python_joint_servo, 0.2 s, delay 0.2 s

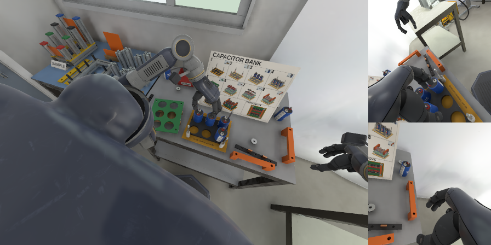R joints 58 60 -65 122 44 -99 52, 458 -216 215, 2 12 -99, 98 -18 0, 57, tips 15 11 125, 24 83 125, 6 83 125, -10 40 66, -22 40 59. L joints 71 66 -68 114 102 -91 -30, 351 188 216, -12 -3 -99, -27 96 0, 57, tips 15 -10 124, 24 -83 125, 6 -83 125, -10 -40 66, -21 -39 60. Torso joints 630. Base. Head 43 60. Camera 82 46 625, 37 34 -86, 68 -73 0
right.servo_j([1.014, 1.040, -1.129, 2.122, 0.764, -1.720, 0.908])
right.gripper.move(0.057)
right.move_thumb(0.015, 0.011, 0.125)
right.move_index(0.024, 0.083, 0.125)
right.move_middle(0.006, 0.083, 0.125)
right.move_ring(-0.010, 0.040, 0.066)
right.move_little(-0.022, 0.040, 0.059)
left.servo_j([1.231, 1.160, -1.185, 1.987, 1.786, -1.597, -0.520])
left.gripper.move(0.057)
left.move_thumb(0.015, -0.010, 0.124)
left.move_index(0.024, -0.083, 0.125)
left.move_middle(0.006, -0.083, 0.125)
left.move_ring(-0.010, -0.040, 0.066)
left.move_little(-0.021, -0.039, 0.060)
torso.move(0.630)
base.move(0.000, 0.000, 0.000)
head.move(0.750, 1.040)

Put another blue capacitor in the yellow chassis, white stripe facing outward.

right.servo_j([1.014, 1.039, -1.129, 2.120, 0.763, -1.718, 0.907])
right.gripper.move(0.058)
right.move_ring(-0.010, 0.041, 0.065)
right.move_little(-0.021, 0.040, 0.058)
left.servo_j([1.229, 1.161, -1.185, 1.985, 1.785, -1.596, -0.520])
left.gripper.move(0.058)
left.move_thumb(0.015, -0.011, 0.124)
left.move_ring(-0.010, -0.040, 0.065)
left.move_little(-0.022, -0.039, 0.060)
base.move(0.004, -0.006, 0.063)
head.move(0.747, 1.040)
